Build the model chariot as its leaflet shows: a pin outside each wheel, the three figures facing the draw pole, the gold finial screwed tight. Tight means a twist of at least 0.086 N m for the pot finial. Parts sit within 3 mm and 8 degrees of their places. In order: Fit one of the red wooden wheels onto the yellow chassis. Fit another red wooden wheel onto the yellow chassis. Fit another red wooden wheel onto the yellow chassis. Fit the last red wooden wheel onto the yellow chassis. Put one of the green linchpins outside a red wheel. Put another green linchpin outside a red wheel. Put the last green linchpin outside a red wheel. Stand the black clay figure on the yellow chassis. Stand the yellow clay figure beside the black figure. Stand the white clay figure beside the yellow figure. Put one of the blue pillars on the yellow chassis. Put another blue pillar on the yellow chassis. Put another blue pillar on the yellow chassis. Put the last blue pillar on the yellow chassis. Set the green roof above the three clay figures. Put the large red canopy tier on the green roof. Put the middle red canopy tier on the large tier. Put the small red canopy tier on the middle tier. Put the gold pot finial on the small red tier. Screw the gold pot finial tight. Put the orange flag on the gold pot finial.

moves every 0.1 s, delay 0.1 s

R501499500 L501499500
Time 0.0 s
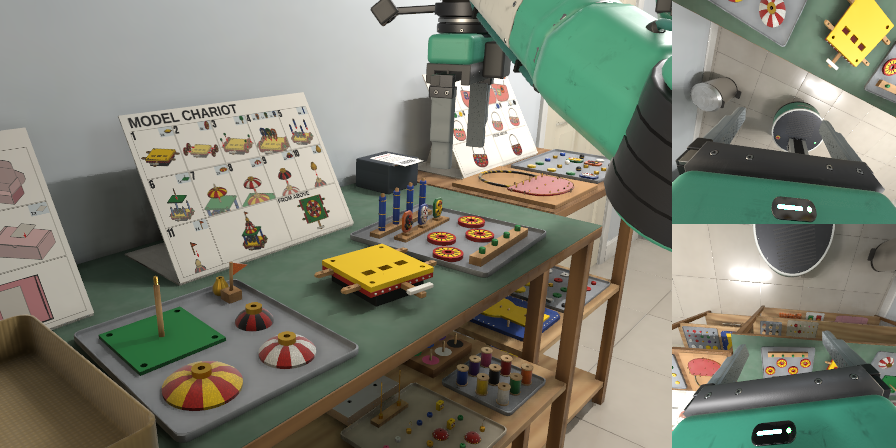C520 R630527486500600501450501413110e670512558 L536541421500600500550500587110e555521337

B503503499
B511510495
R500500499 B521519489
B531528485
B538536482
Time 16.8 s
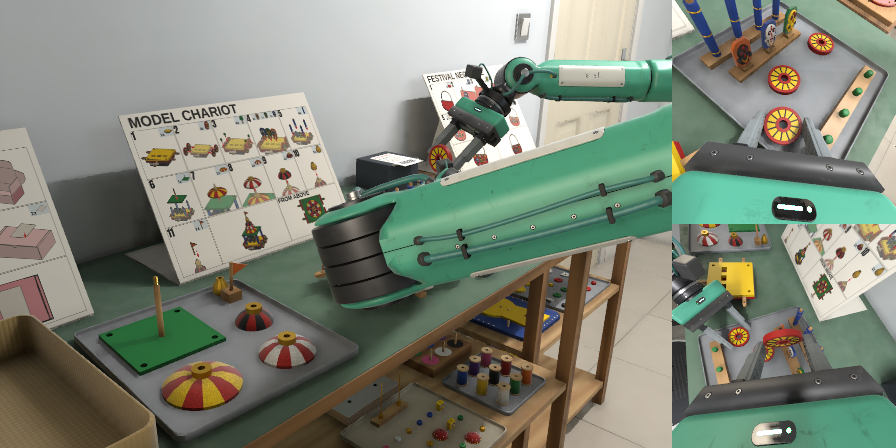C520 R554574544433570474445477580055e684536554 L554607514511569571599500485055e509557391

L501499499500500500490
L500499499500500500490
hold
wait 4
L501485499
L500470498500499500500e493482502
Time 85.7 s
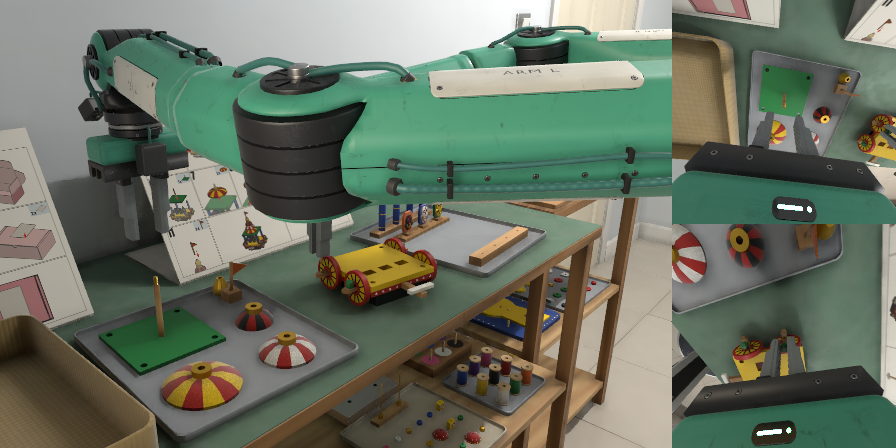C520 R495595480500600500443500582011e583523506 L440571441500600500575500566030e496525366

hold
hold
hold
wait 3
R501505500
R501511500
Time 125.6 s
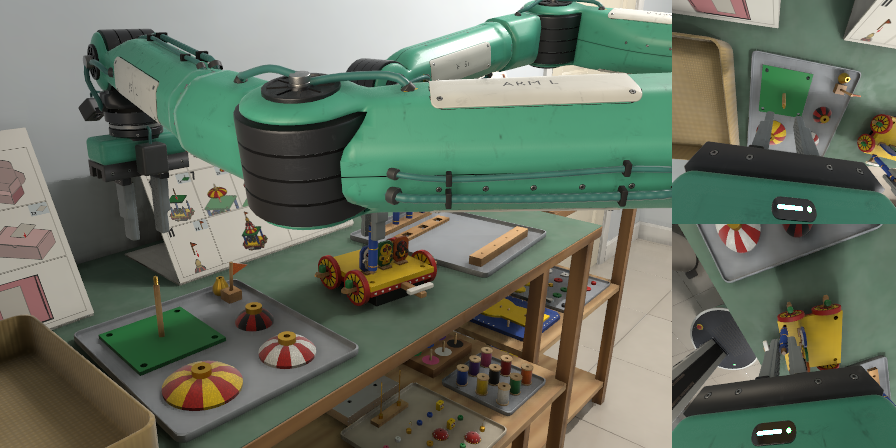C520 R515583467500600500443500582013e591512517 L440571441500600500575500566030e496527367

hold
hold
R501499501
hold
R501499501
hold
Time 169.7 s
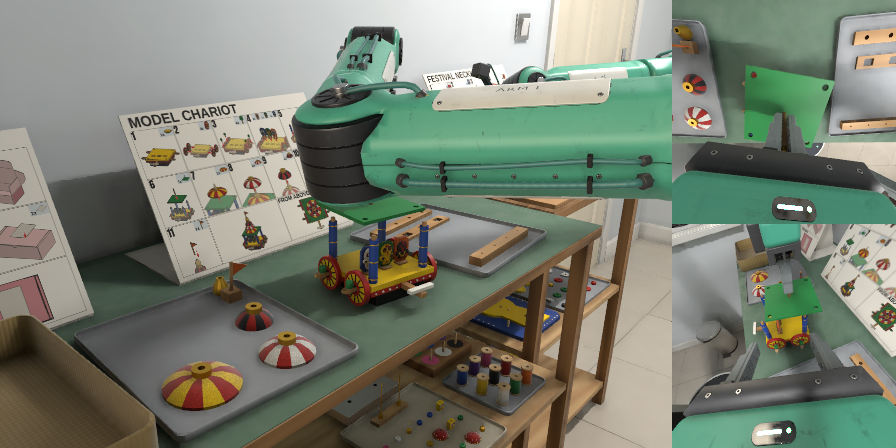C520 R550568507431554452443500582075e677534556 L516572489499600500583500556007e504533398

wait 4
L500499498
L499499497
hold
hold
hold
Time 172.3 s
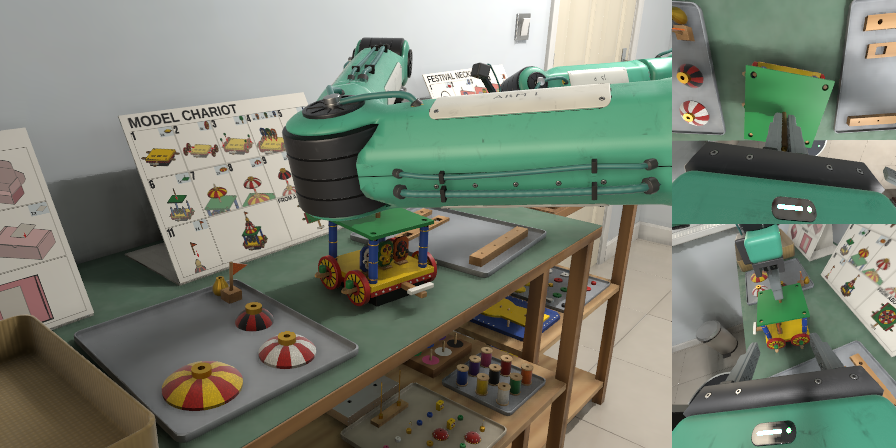C520 R550568507431554452443500582075e677534556 L519576483499600500583500556007e502535392

L500501498
L500503499
L500503499
hold
hold
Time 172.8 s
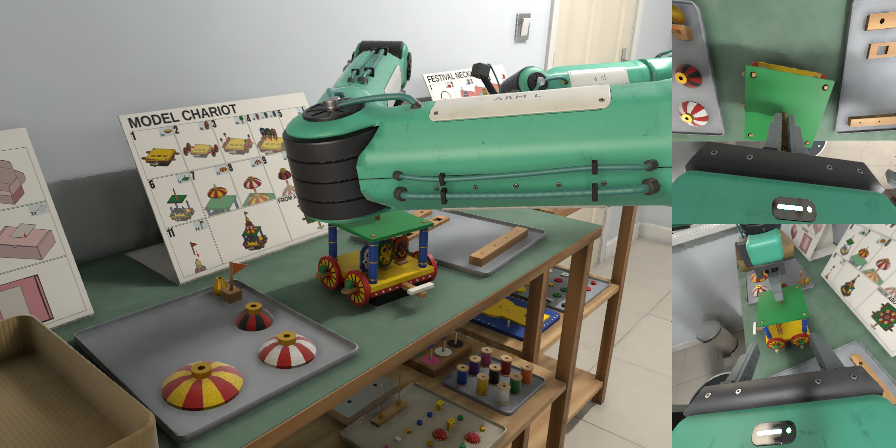C520 R550568507431554452443500582075e677534556 L518577483500600500583500556007e503535392

L500500498501500501523
hold
hold
L501499499500500500500
hold
hold
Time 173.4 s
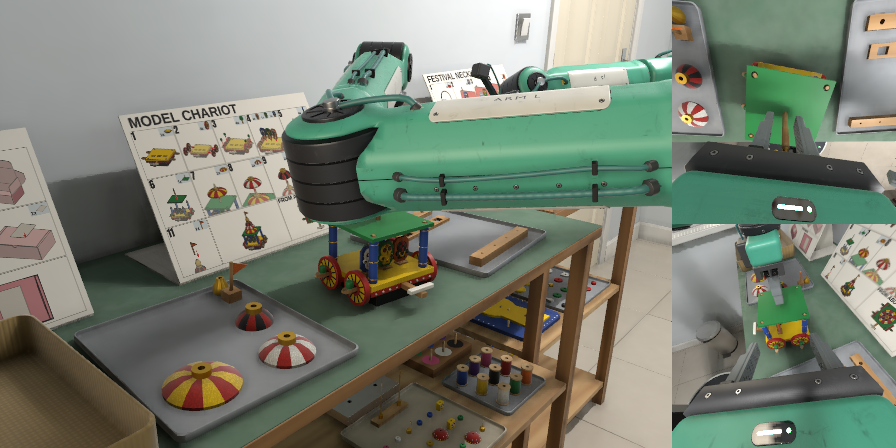C520 R550568507431554452443500582075e677534556 L518577483499600501583500556030e502535392

hold
L500485498
L500470499
L500455499e499475504
Re498502500 L500448498e499461503
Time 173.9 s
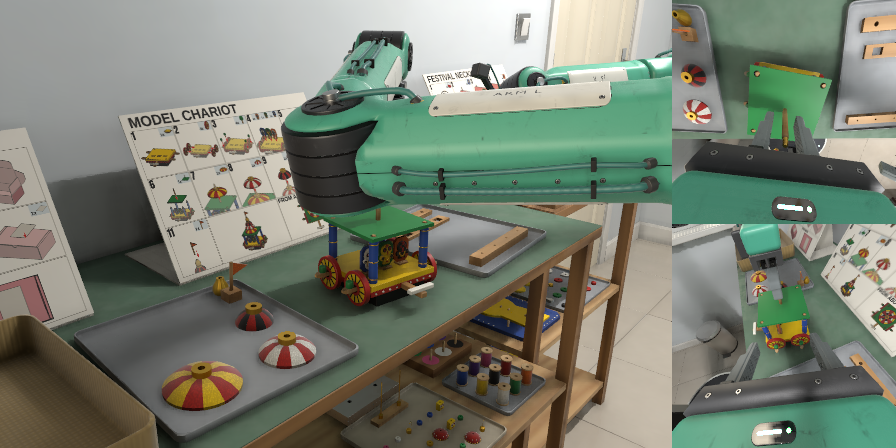C520 R550568507431554452443500582075e677534556 L518571483499600501583501556030e502533393

L496446493e498451497
L491452487e497457488
L481474474e493479475
L472499463500500500505e490499465
Re498500500 L467517458e490512459
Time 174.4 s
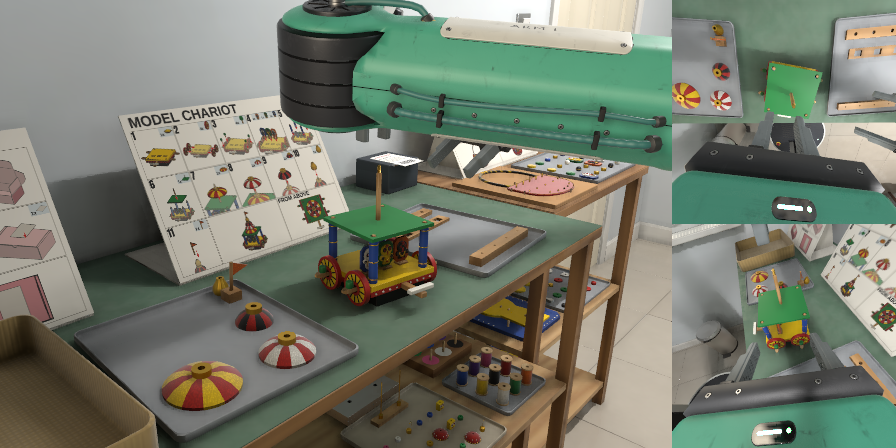C520 R550568507431554452443500582075e677533556 L514548478499600501582501557030e500513387

L467521458e491514460
L469522459e493513460
L470523459
L470522459
L469524458500500500504
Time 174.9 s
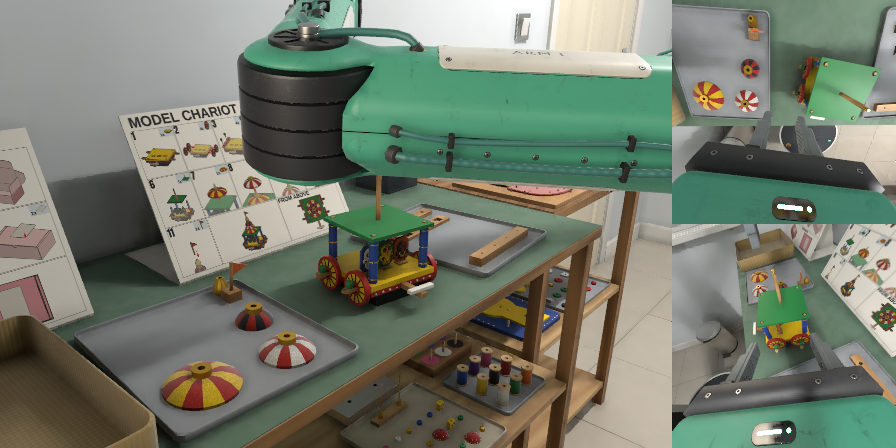C520 R550567507431554452443500582075e677533556 L497559457499600501583500556035e495520365

L469523459
L469522459
L469523459499500500500e504508467
L469522459e505506469
L470522460e505507473
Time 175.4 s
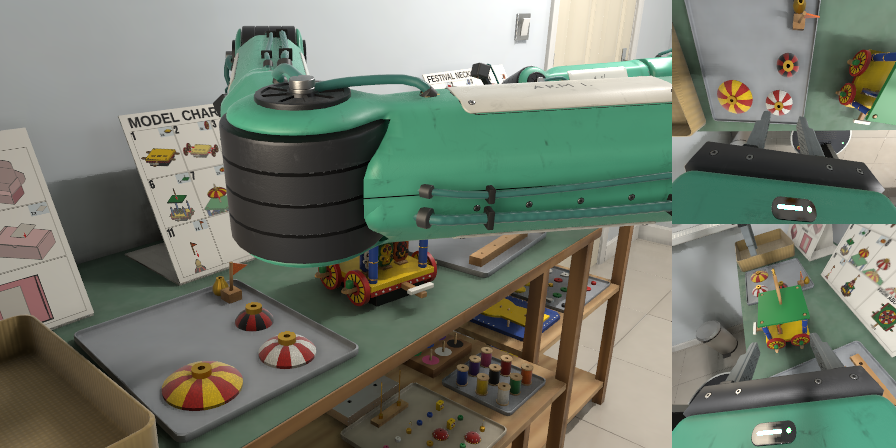C520 R550568507431554452443500582075e677533556 L480572436500600500583500556039e496526344

L470524460500499500505e506509473
L470524462e506506476
L474525465500500500497
L481529473
L487531482
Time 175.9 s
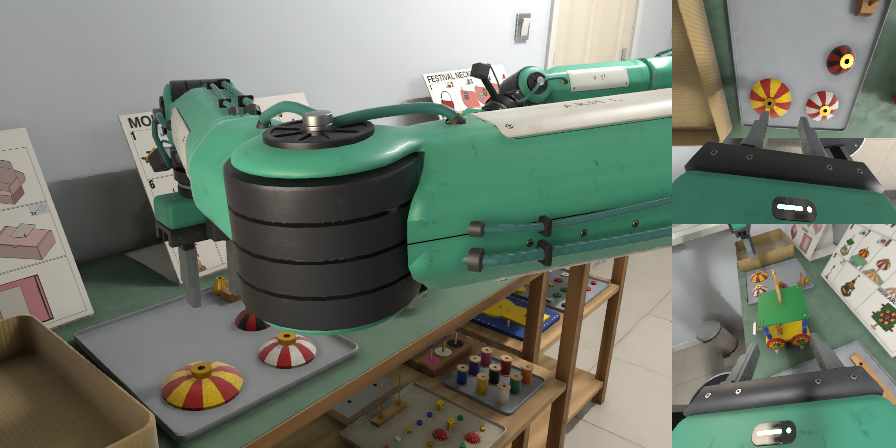C520 R550568506431555452443500582075e677533556 L464585417500600500582500557041e499529330

L494528491
L498523495
L500513499
hold
hold
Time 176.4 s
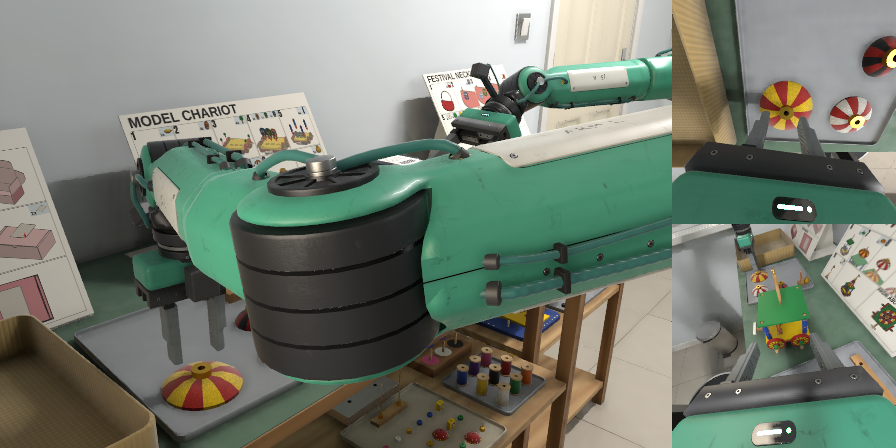C520 R550568506431555452443500582075e677533556 L460598411500600500582500557041e500534327

hold
hold
hold
L502498501
hold
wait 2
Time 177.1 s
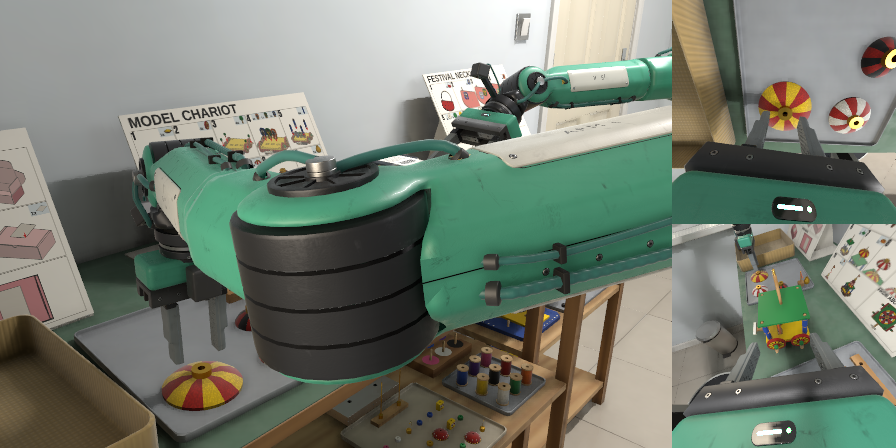C520 R550568506431555452443500582075e677533556 L460598412500600500582500557041e500534328

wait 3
L502507500
L502514500
L502515500
L501511500
L501506499
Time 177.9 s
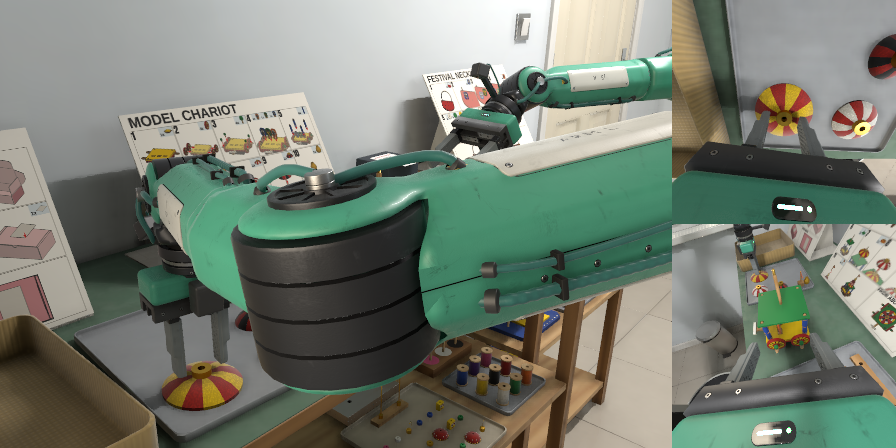C520 R550568506431555452443500582075e677533556 L461603412500600500582500557041e500536328

hold
hold
L501499500499500500460
hold
hold
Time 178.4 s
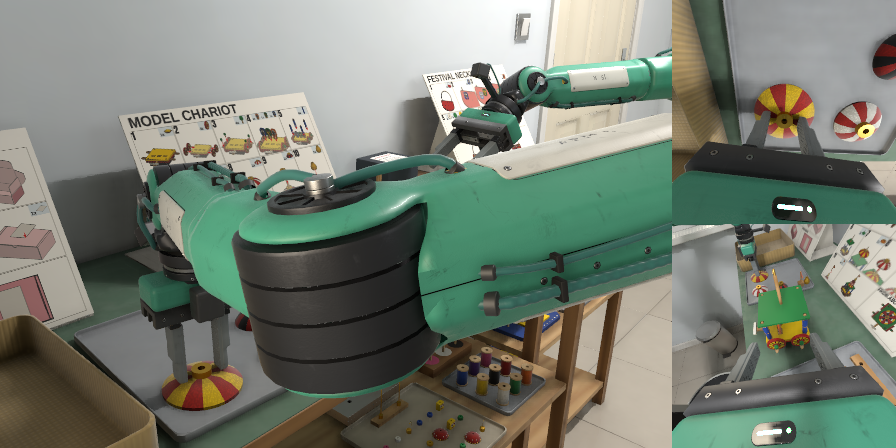C520 R550568506431555452443500582075e677533556 L461604412500600500582500557029e500537328

hold
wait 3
L502486501
L504473503
L509462511e497487505
L516459519e495485511
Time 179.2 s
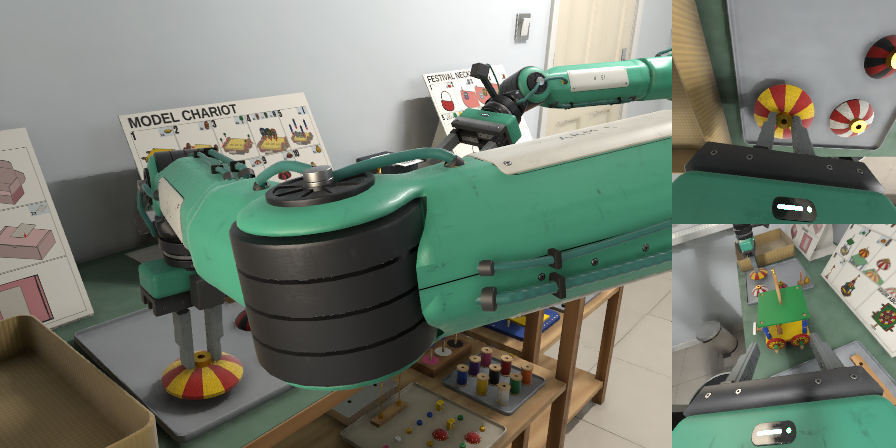C520 R549568506431555452443500582075e677533556 L461599413500600500582500557023e500535328

L522461528500500500500e494488517
L527467533e493492524
L529471536e493491527
L530473536
L530473536
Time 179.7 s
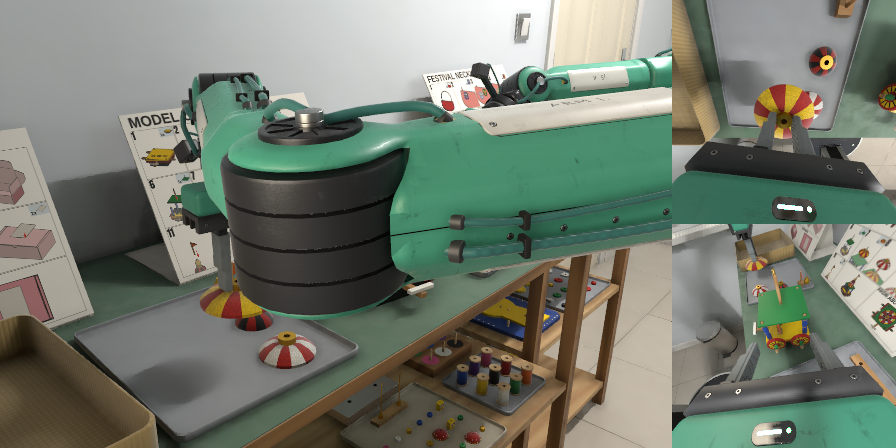C520 R550568506431555452443500582075e677533556 L472581427500600500582500557023e497529337

L529473536
L530473536
L530473536
L530473536e498486537
L530472536
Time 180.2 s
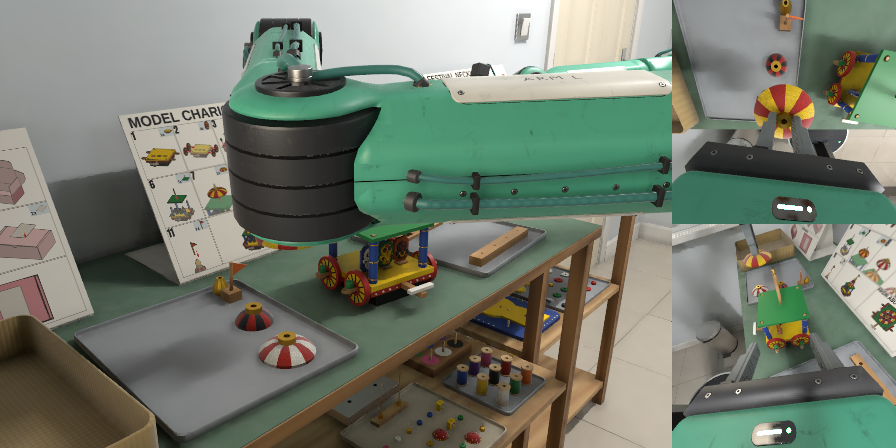C520 R550568507431555452443500582075e677533556 L488567446500600499582501557023e495525354

L530472537
L530473536
L529473536
L528473535
L530473535501500499500e510481540
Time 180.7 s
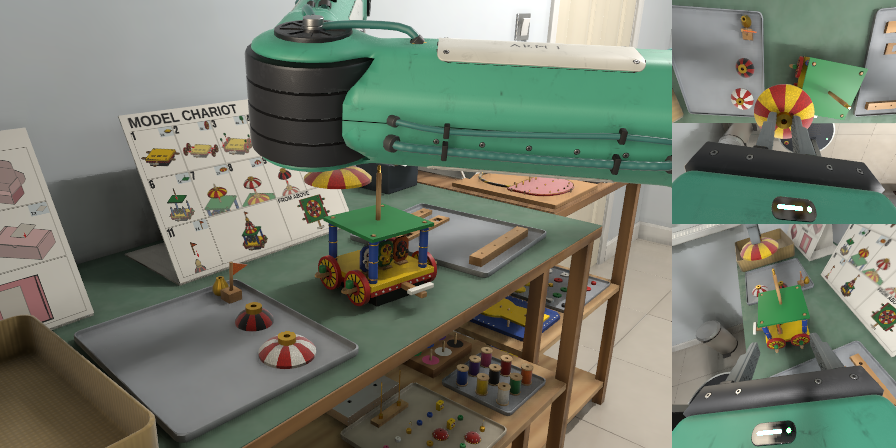C520 R550568507431555452443500582075e677533556 L505552467500600499582501557023e498516379

L529476534e512472535
L525489530e512479532
L521504525e510495528
L513516515500500500500e505508516
L505519505e501511506
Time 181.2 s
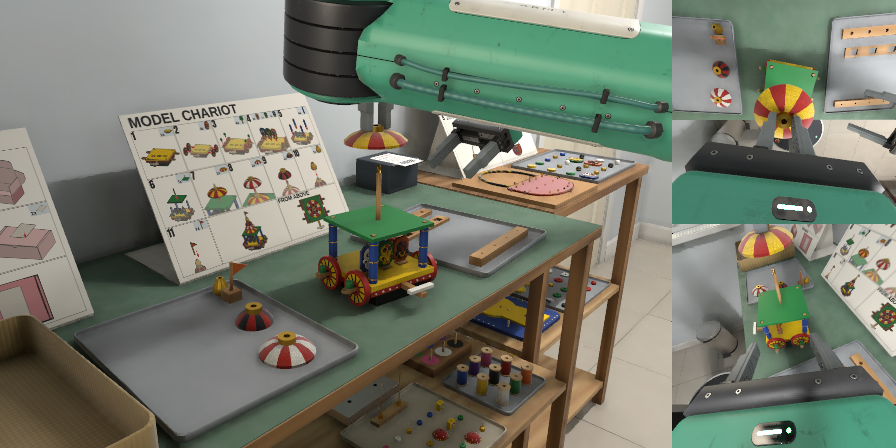C520 R550568507431554452443500582075e677533556 L518546482500600499582500557023e503508392

L501513499
hold
hold
hold
hold
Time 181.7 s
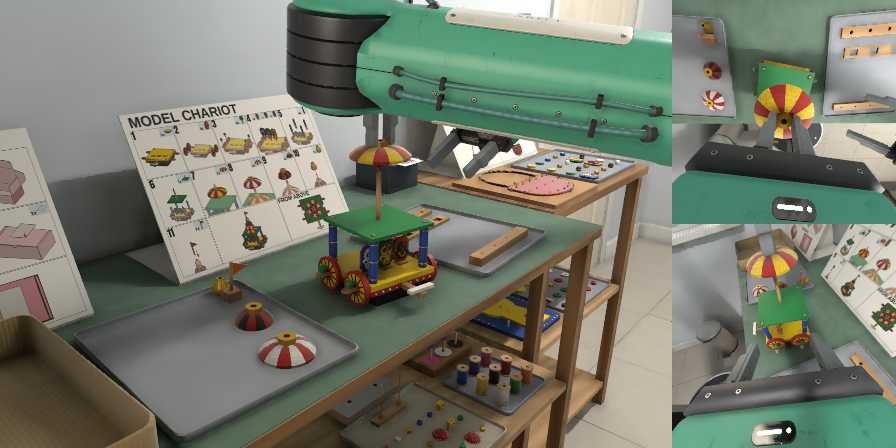C520 R550568507431554452443500582075e677533556 L519551484500600499582500557023e503511394

hold
L499499497
hold
hold
hold
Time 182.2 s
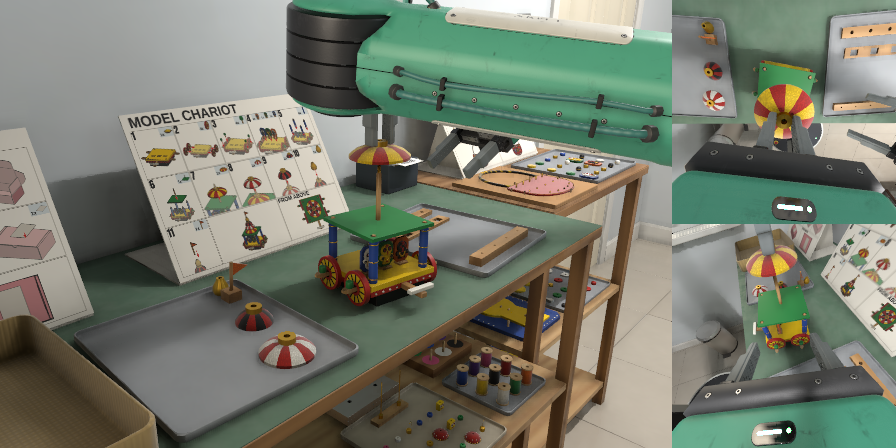C520 R550568507431554452443500582075e677533556 L519551484500600499582500557023e503511393

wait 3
L500503498
L500507498501500500500
L500508498
L500506498
L500503498
hold
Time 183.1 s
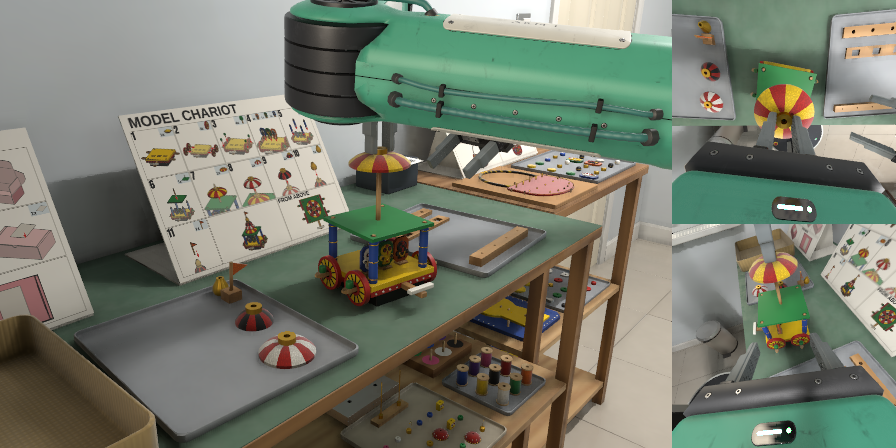C520 R550568507431554452443500582075e677533556 L519555484500600500582500557023e502513393

hold
L501508498
L501518498
L500527499
L500530499
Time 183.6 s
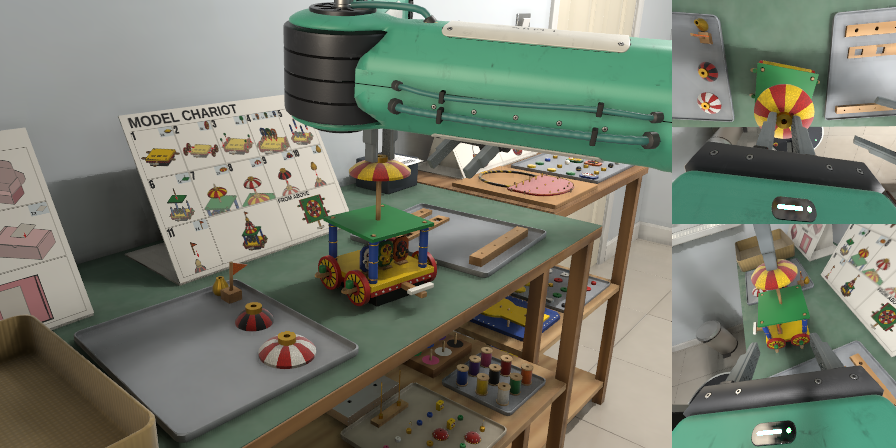C520 R550568507431554452443500582075e677533556 L519558483500600500582500557023e502515392

L500531498e499515499
L500530498e499513500
L500524498
L501518498
L500507499
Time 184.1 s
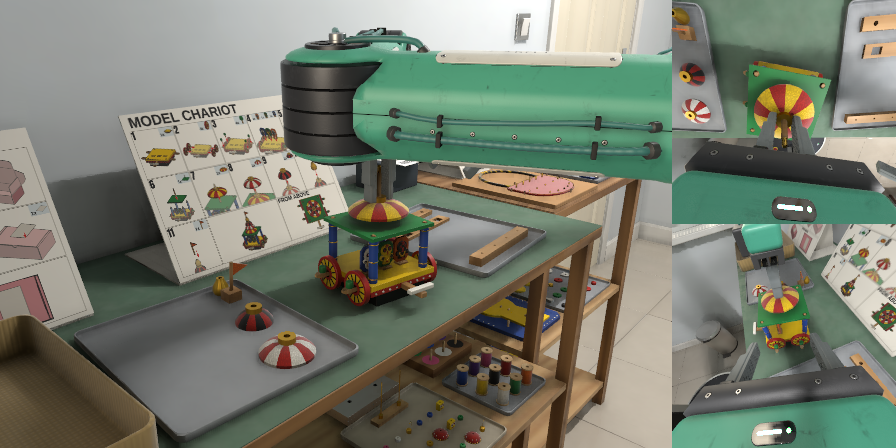C520 R550568507431554452443500582075e677533556 L519574483501600500582500557023e501522392

L500502499
hold
hold
L501500499500500500519
hold
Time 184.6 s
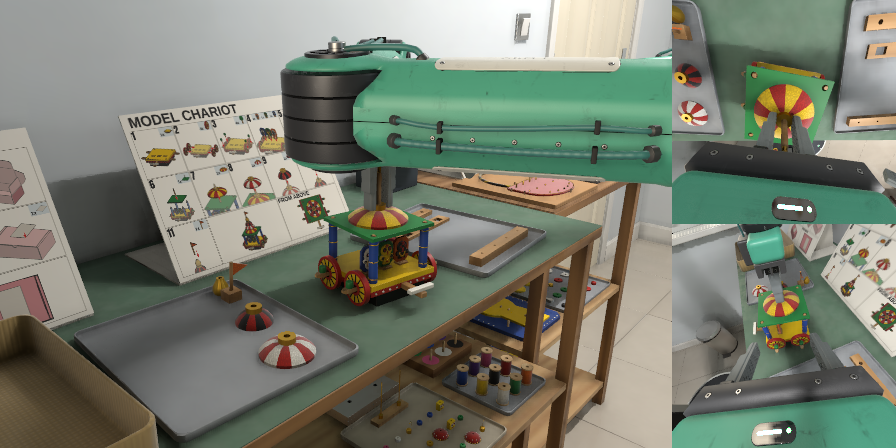C520 R550568507431554452443500582075e677533556 L518576483500600500582500557023e501523392

hold
L500499498
hold
hold
hold
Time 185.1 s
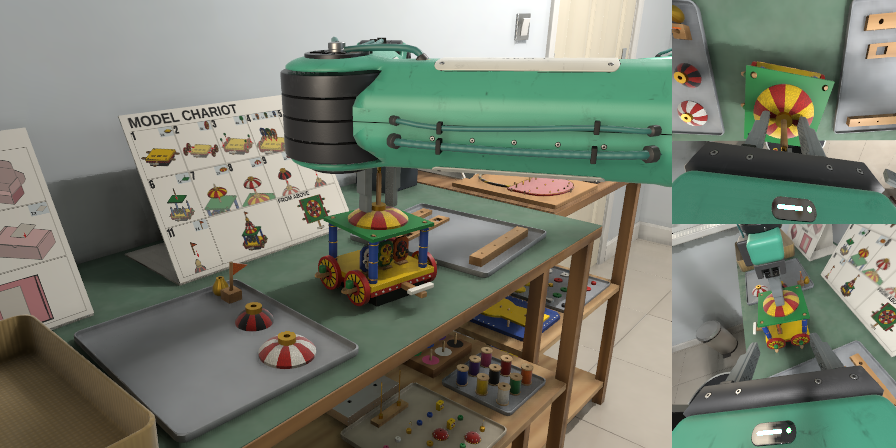C520 R550568507431554452443500582075e677533556 L519577483500600500582500557042e501524392

L500486499
L500472499
L501459499
L500452497
L495452490e500474496
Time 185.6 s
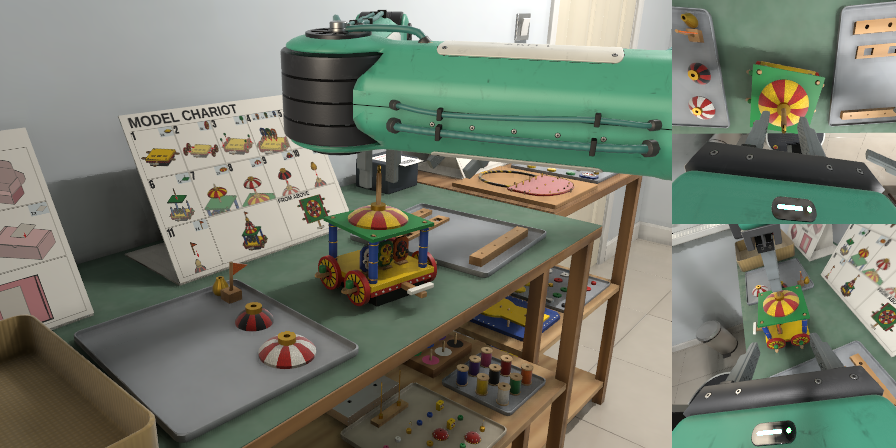C520 R550568507431554452443500582075e677533556 L519564483500600500582500557042e501519392

L490460481
L483486471
L478511463
L476525459
L476527459
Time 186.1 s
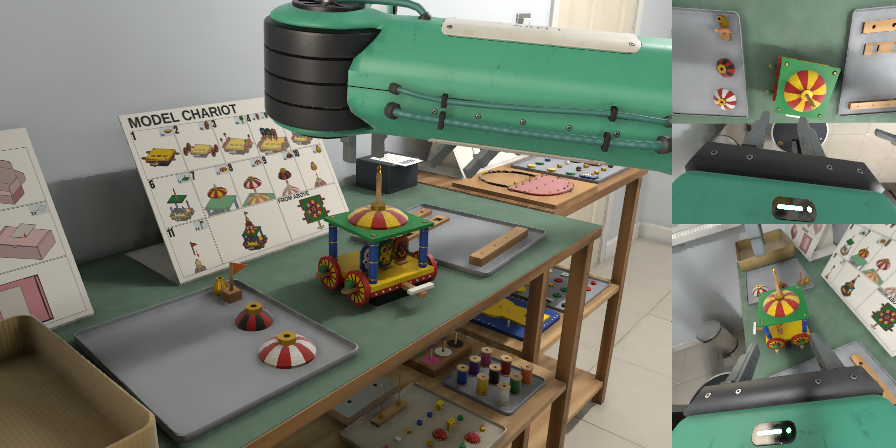C520 R550568507431554452443500582075e677533556 L511556471500600500582500557042e499513382

L478528460e494513461
L478527462
R501499499 L478528461
L477528460
L477528460
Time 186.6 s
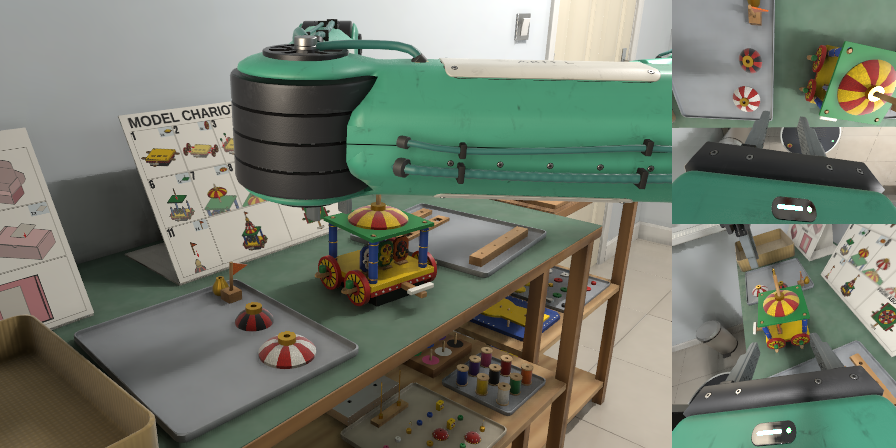C520 R550568507431554452443500582075e677534556 L498571451500600500582500557042e495521360

L477528461
L480529465500500501500e504511468
L483530469e504508475
L487531477
L492532484
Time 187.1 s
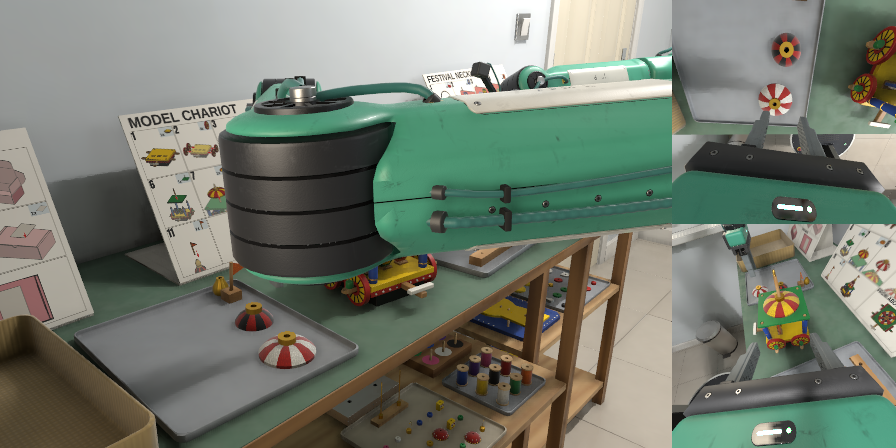C520 R550568506431554452443500582075e677533556 L487587433500600500582500557042e496527341

L496527492
L499522497
L500512499
hold
L501499499
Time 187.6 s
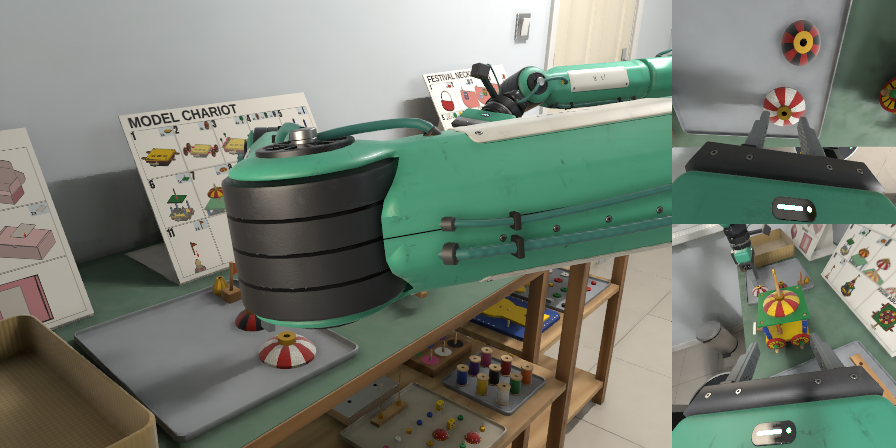C520 R550568506431555452443500582075e677533556 L485598430500600500582500557042e497533338

hold
hold
hold
L501499500
L502499501
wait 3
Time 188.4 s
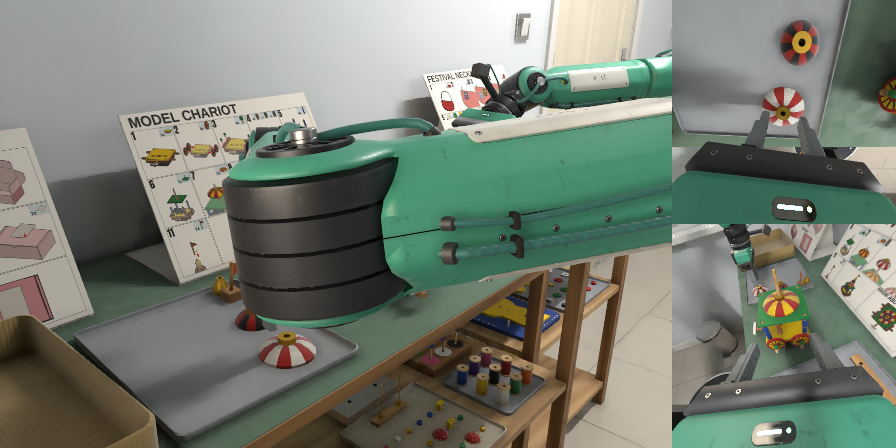C520 R550568506431555452443500582075e677533556 L485598430500600500582500557042e497533338

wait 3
L500506499
L500513498
L500515498
L500512499
L501507500
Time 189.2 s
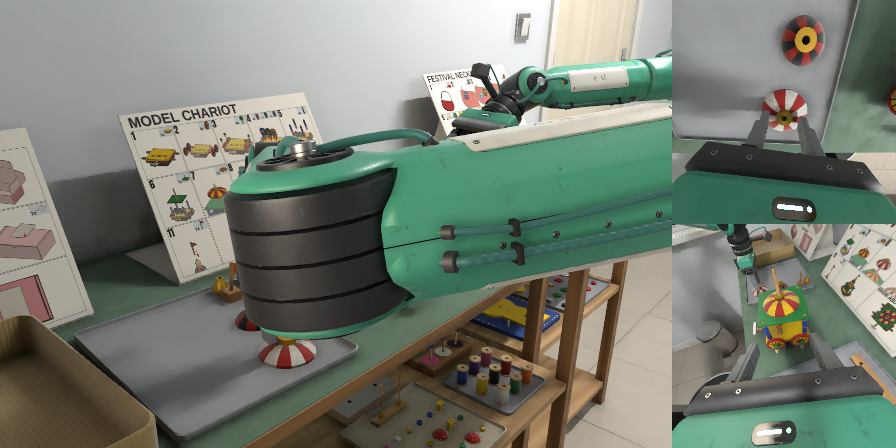C520 R550568506431555452443500582075e677533556 L485603430500600500582500557042e497535338

hold
hold
L501498499500500500460
L501498499500500500460
L501499499500500500470
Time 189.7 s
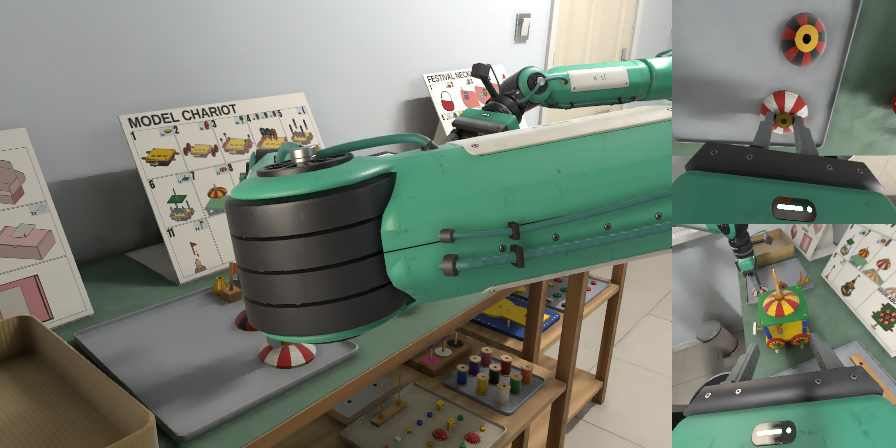C520 R550568506431555452443500582075e677533556 L485604430500600500582500557023e498535339

hold
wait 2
L501486501
L502473503e498488504
L506461509e497484508
L512456516e496484515
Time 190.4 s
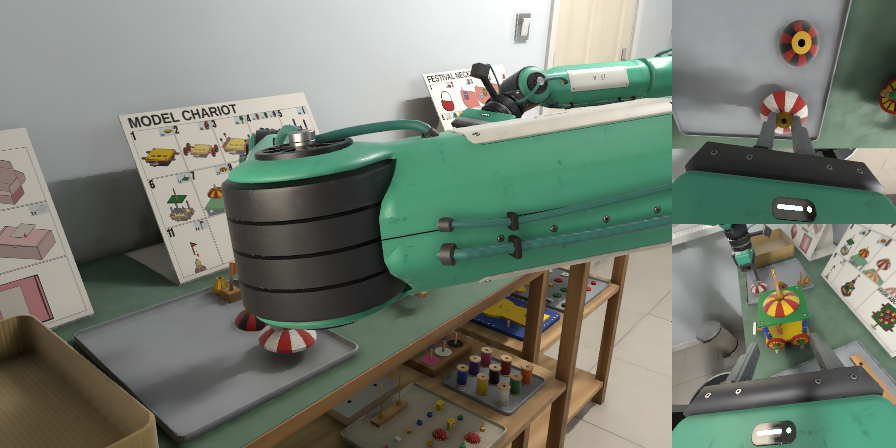C520 R550568506431555452443500582075e677533556 L486597431500600500582500557023e497533339

L516456525e495485523
L519461531e495487530
L521463534e496487534
L522464534e497485536
L522465534e498485538
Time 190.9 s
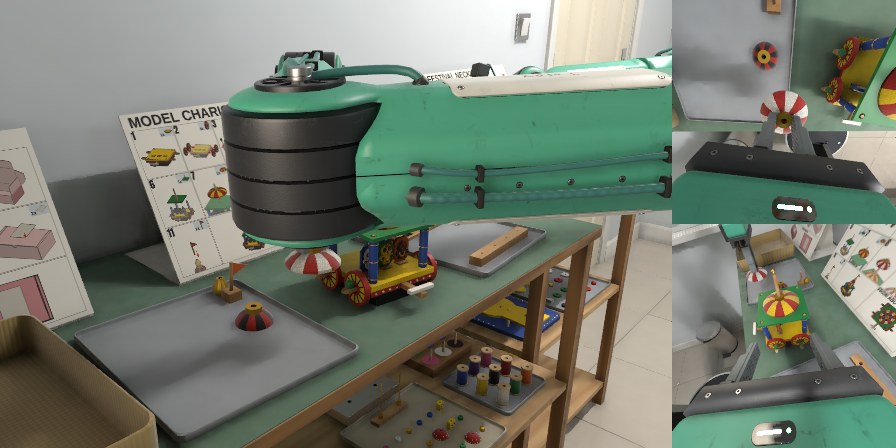C520 R550567507431554452443500582075e677533556 L495576446500600500582500557023e495525351

Re497502500 L523466534e500486538
L522464535e502484538
Re498503500 L522465534e504483539
L521465533
L522465533
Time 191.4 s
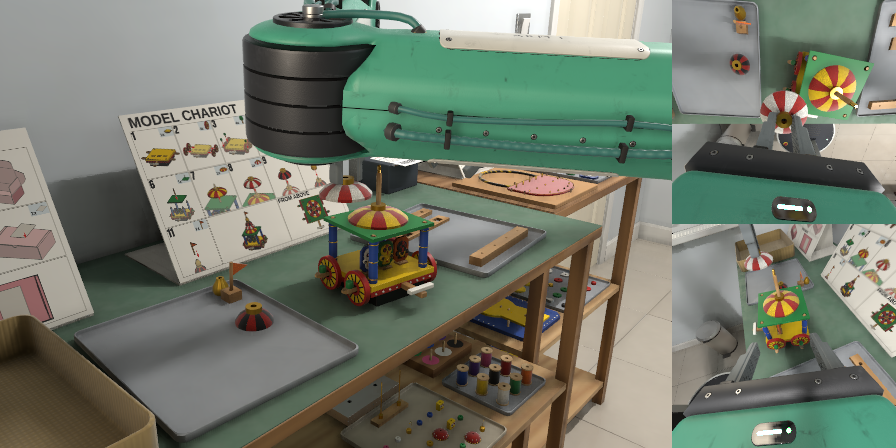C520 R550568507431555452443500582075e677532556 L506558464500600500582501557023e496516370

L522465534
L522469533501500500500
L520485529
L516501524e509498527
L509515514e505504516
